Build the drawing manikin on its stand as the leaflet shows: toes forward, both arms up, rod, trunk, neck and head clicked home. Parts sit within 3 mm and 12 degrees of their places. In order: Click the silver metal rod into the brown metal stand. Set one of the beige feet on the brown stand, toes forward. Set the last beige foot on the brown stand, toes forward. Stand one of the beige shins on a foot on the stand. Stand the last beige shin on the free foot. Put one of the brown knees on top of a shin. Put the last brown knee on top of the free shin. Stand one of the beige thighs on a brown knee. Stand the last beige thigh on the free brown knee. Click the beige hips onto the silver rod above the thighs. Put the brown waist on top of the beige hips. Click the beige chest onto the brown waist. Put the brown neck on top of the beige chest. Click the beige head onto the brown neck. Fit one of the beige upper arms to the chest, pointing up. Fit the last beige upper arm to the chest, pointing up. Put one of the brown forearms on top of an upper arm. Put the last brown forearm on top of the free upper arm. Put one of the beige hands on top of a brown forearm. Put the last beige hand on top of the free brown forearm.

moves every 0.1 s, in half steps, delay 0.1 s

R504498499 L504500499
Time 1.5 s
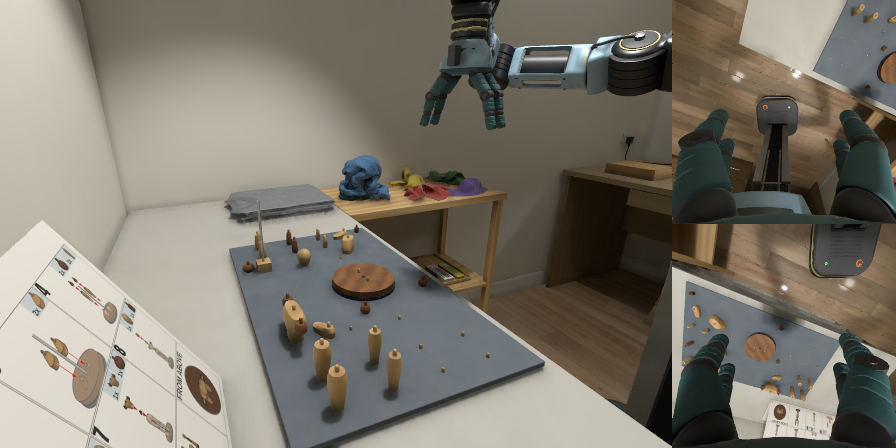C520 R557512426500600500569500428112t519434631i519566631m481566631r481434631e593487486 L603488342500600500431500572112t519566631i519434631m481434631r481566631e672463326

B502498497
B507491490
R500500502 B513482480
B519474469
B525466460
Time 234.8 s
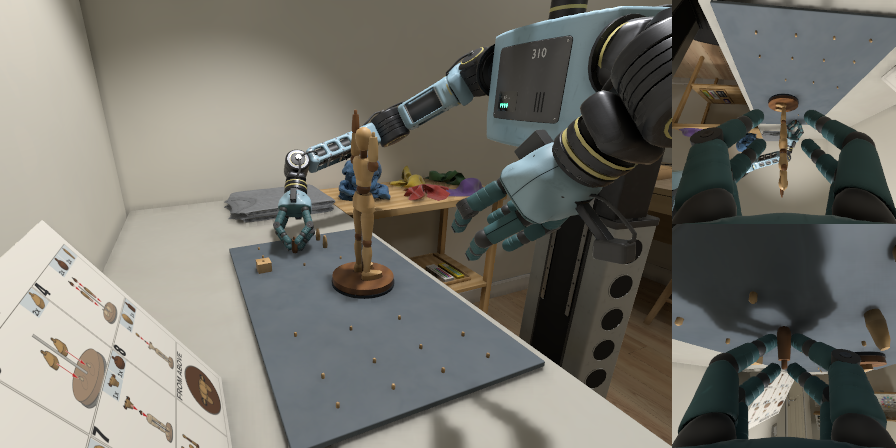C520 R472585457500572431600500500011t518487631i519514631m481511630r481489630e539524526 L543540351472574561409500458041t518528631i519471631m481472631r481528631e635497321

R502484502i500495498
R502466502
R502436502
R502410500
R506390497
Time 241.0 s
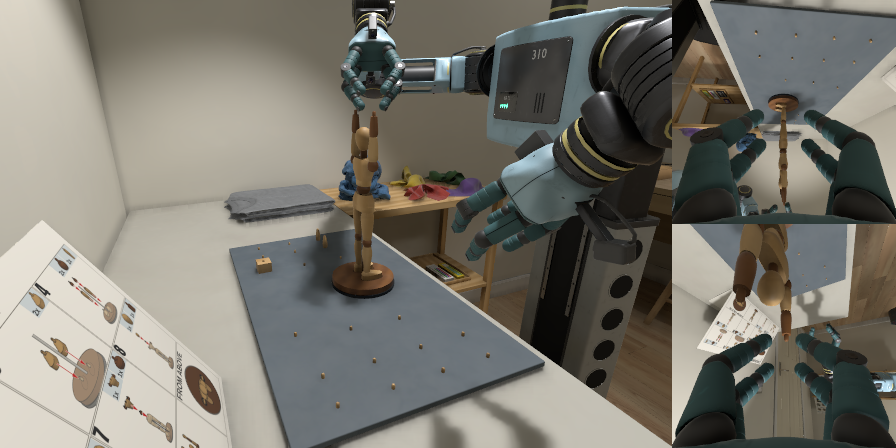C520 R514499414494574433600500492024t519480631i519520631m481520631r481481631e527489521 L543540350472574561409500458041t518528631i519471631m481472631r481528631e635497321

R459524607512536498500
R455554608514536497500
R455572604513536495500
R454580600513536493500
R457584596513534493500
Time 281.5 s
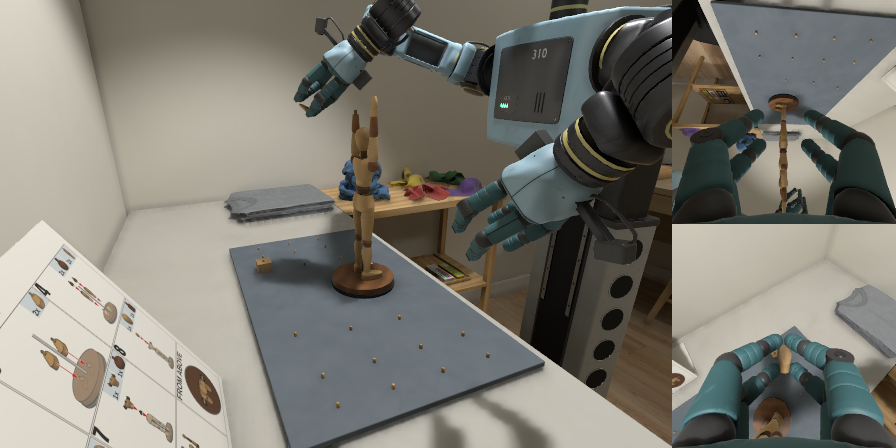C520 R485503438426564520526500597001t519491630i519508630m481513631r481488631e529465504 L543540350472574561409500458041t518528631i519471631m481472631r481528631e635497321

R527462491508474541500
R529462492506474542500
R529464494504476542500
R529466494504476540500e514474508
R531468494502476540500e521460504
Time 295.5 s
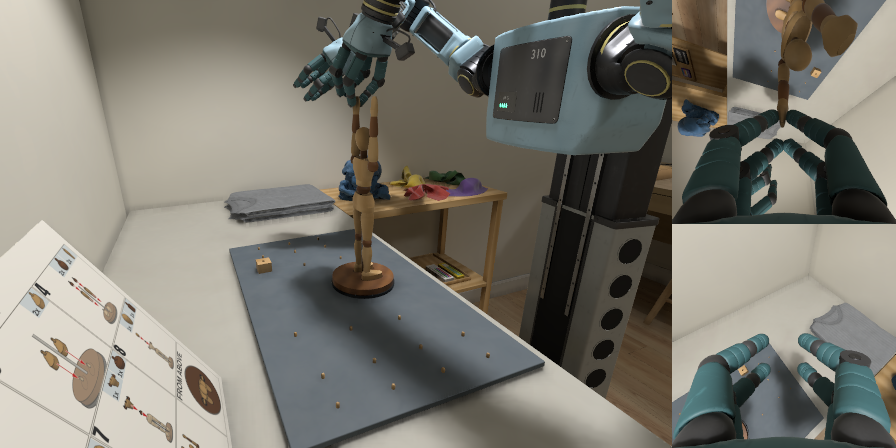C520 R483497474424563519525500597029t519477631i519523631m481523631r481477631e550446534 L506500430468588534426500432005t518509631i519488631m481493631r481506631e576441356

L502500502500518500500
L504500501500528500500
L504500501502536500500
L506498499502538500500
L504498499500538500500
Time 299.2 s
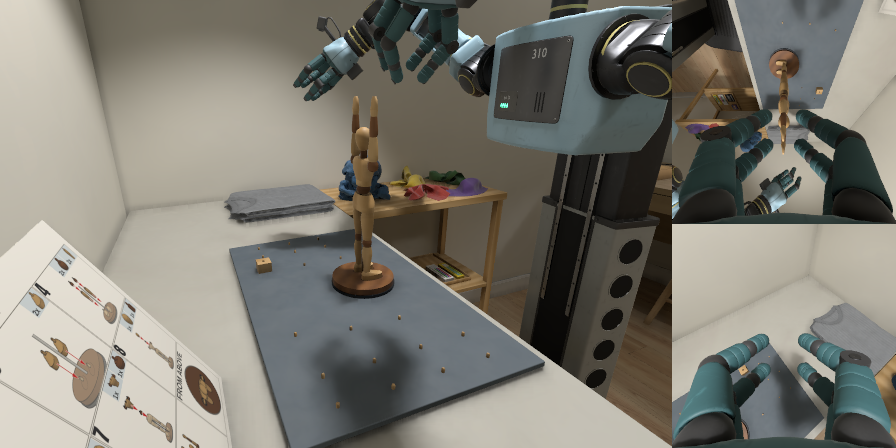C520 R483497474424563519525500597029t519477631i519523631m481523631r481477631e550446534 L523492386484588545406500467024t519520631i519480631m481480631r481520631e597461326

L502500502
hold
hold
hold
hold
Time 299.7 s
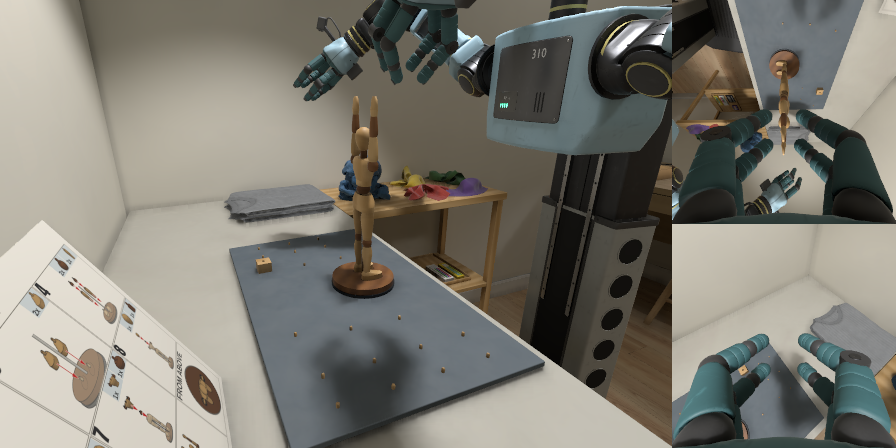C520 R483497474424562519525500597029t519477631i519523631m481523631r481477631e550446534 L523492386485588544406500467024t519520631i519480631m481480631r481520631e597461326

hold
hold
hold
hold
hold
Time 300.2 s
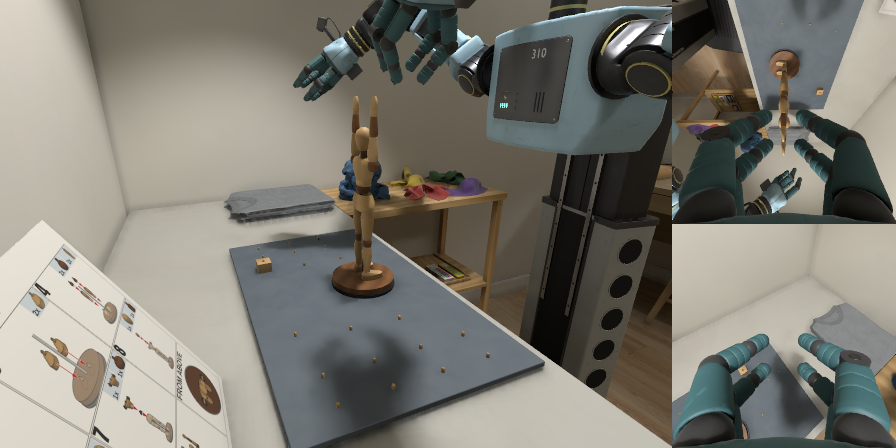C520 R483497474424563519525500597029t519477631i519523631m481523631r481477631e550446534 L523492386485588544406500467024t519520631i519480631m481480631r481520631e597461326

done
